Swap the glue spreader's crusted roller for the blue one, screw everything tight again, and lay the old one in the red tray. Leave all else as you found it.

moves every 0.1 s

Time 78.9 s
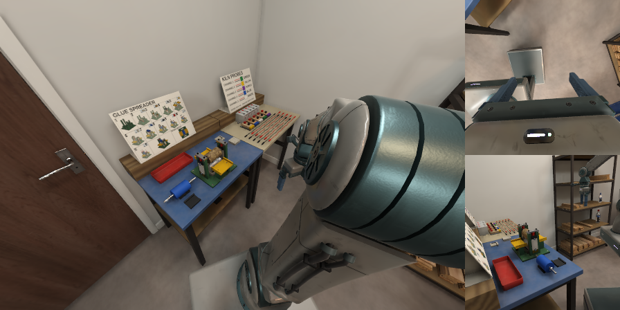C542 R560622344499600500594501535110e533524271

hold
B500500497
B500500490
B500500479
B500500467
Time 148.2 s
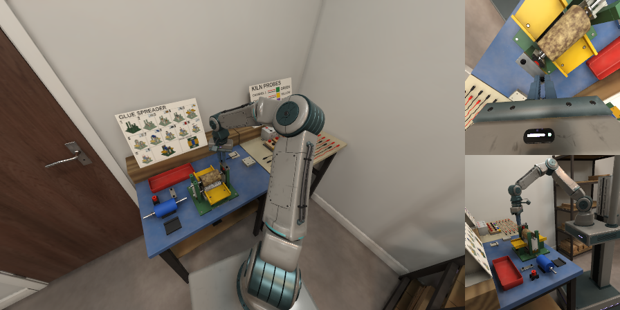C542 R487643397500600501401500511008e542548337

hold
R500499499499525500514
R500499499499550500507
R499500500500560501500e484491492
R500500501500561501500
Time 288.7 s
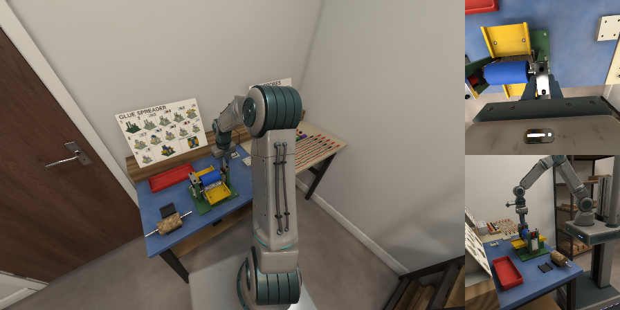C542 R491645391500600500585500553024e522537324

R500500500500500500510
hold
hold
R500498500
R500487500
R500477499500496500500
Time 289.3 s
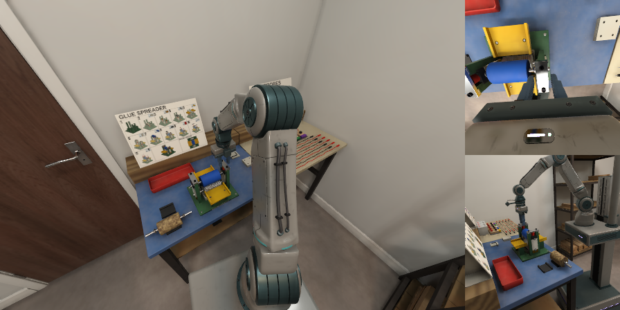C542 R491642391500600500584500554034e522537323

R501481498500479500500
R503492496500460500500
R504499496500448499500
R503500495500443499482
R503501494500442499500
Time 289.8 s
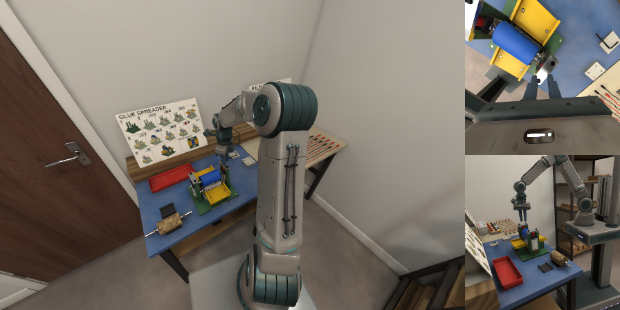C542 R492638389500600500518500598016e527535321

R504502494500442499500
R504501494499442499500
R503501494499442499500e518502503
R503503495500442500500
R503505497500443500500
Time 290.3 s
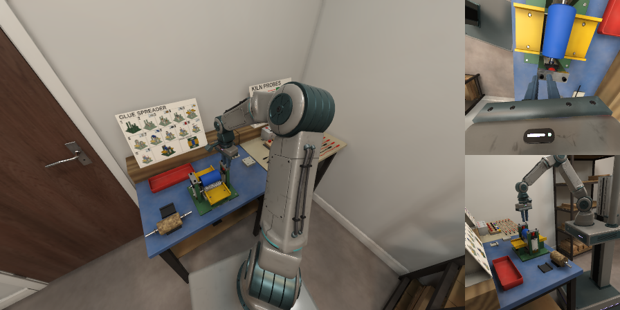C542 R494639386500600500422500563016e535536322

R501507498500450500500
R500509499500459500500
R500506500500476500500
hold
R499500500500499500500
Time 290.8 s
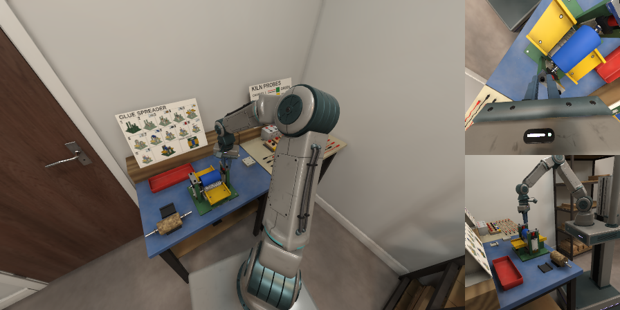C542 R494642386500600500402500518016e540538325

R500500500
R500500500500500500484
hold
hold
hold
R500500500500504500500
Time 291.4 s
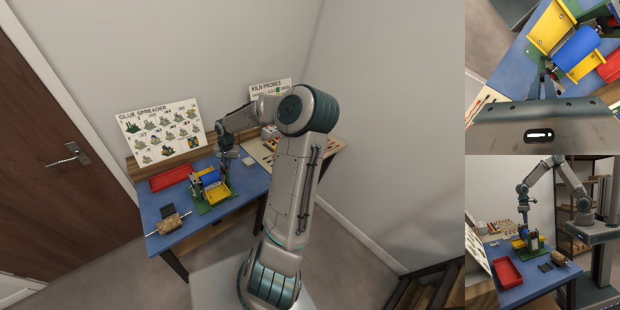C542 R494642386500600500402500518008e540539325

R500500500500525500500
R500501500500548500500
R500501500500559500500
R500501500500560501500
R501502500500560501500
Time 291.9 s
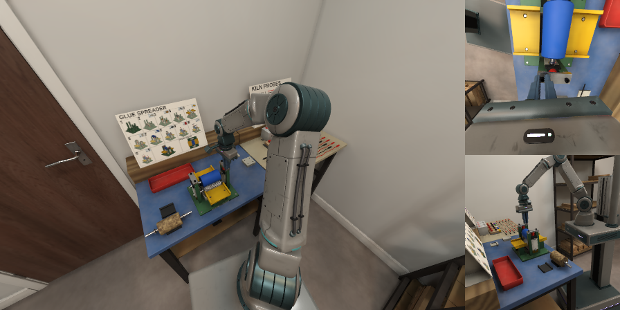C542 R494642386500600500445500583008e533536322

R501502499500561500500
R501502499500561500500
R501502499500561500500
R501502499499561500500
R501502499499560501500
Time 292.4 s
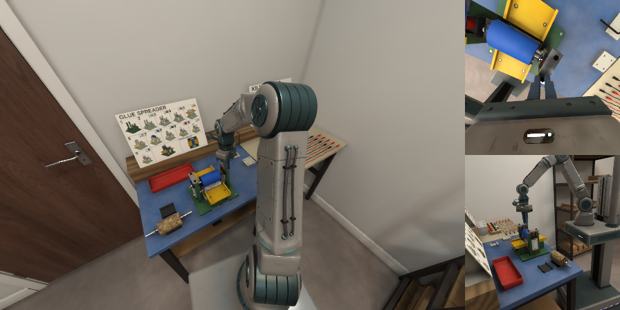C542 R494642386500600501552500586008e525534319

R501502498500560501500
R500502498500561500500
R500502498499561500500
R500502498499561501500
R500502498499560501500e493501499
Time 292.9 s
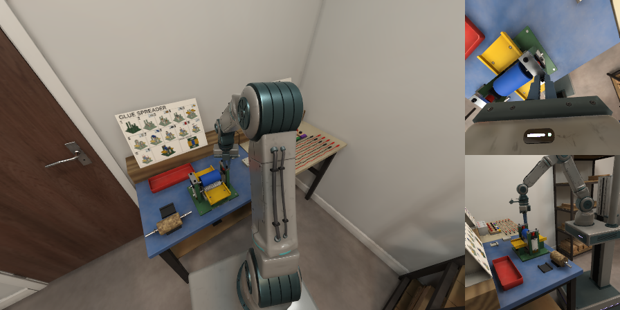C542 R494642386500600501600500490008e518534317

R500502498499560501500
R500502498499561501500
R500502498500561501500
R500502498500561500500
R499502498499560500500
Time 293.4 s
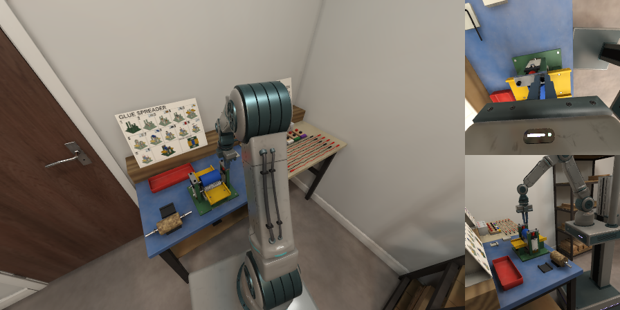C542 R494642386500600501534501406008e513534315

R499502498499560501500
R499502499500561501500
R499502499500561500500
R499502499500556500500
R499502499500535500500
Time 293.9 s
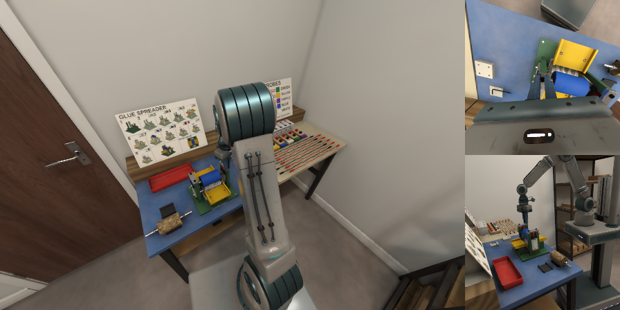C542 R494642386500600500432500427008e507534314

R499502499500513500500
hold
hold
R500500500500500500500
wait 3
R499501500499474500514
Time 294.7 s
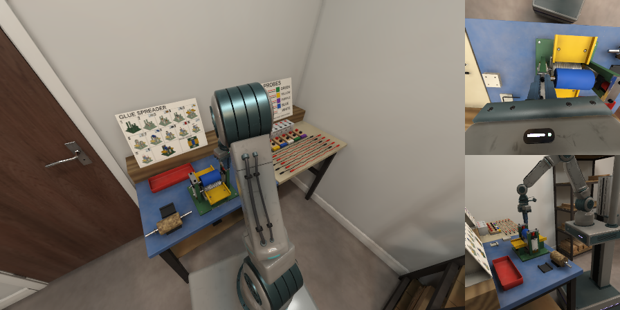C542 R494642386500600501423501436008e506534314

R499502499499449500508
R500502500500439500500
R500500500500439500500
R500500500500439499500
R500500500500439499500
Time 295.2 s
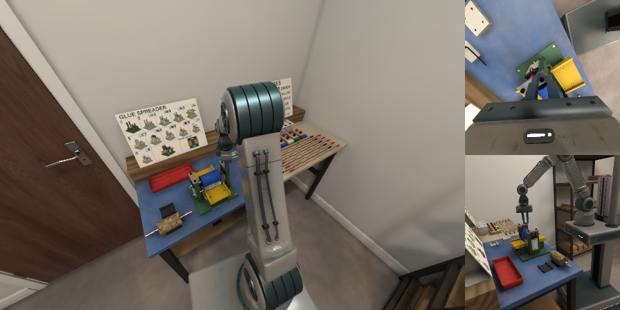C542 R494643386500600500517500401016e512534315

R500500500500440500500
R501499500499440500500
R501500500499439499500
R500500500500439499500
R499500500500439500500
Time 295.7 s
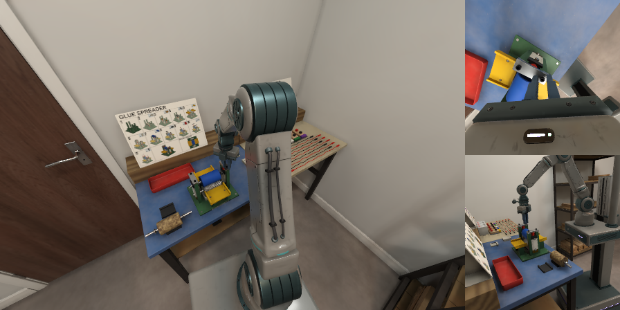C542 R494643386500600500596500472016e517534317

R500499500500439500500
R500500500500440500500
R500500500500440499500
R500500500500439499500e515502505
R500500500500439499500
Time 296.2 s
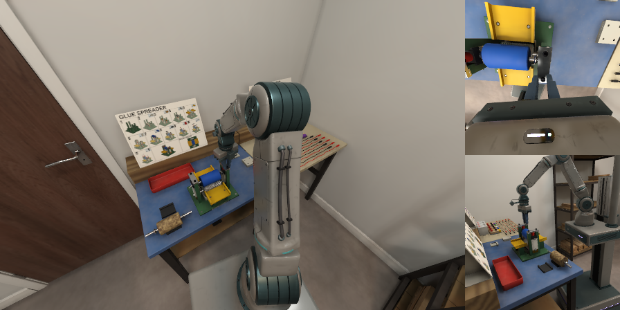C542 R494643386500600500567500575016e524534319

R501500500500439499500
R500500500499439499500
R500500500499440500500
R500500500500440500500
R500500500500439500500
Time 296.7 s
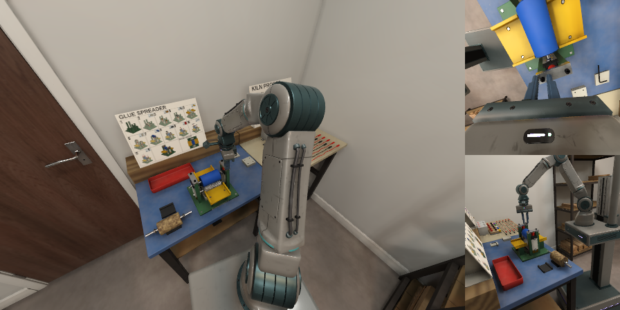C542 R494643386500600500462500592016e531536321

R500500500500439499500
R500500500500439499500
R500500500500448500484
R500500500500489500500
R500500500500534500500
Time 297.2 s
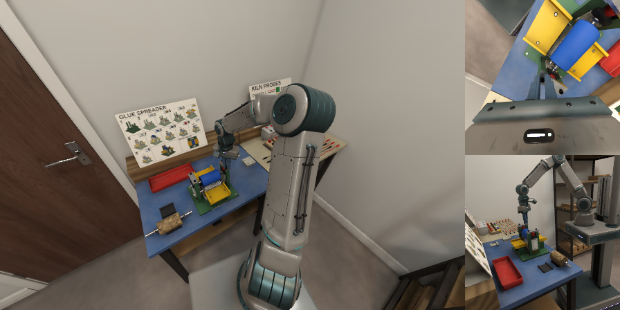C542 R494643386500600500406500534009e536538324

R500500500500557501500
R500500500500561501500
R501500500500561500500
R501500500500561500500
R501500499500561500500
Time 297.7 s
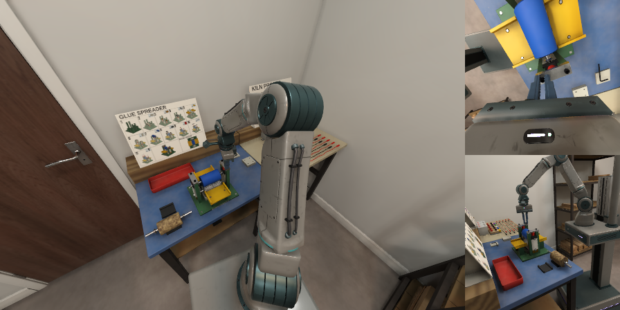C542 R494643386500600500487500599008e529535321

R501500499500561500500
R501500499500561500500
R501500499500560500500e491499497
R501500498500560501500
R501500498499561501500
